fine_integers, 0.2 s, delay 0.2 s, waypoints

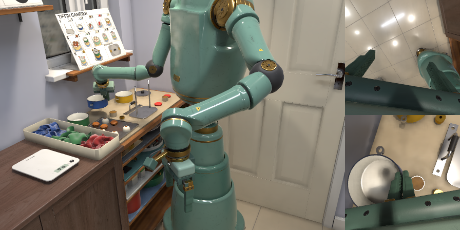R 352 -514 894, -18 -46 -87, -93 37 0, 4. L 383 524 959, 0 0 -100, 0 -100 0, 110. Base. Camera 660 1142 1489, -36 -84 -40, -91 41 -3
35238,-51439,89413,15022,-22241,4004,384,38319,52370,95858,31413,10,-21,11000,0,0,0

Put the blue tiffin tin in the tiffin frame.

33564,-51117,92507,19455,-19075,5226,94,38277,52376,95854,31409,16,-5,11000,1,0,11
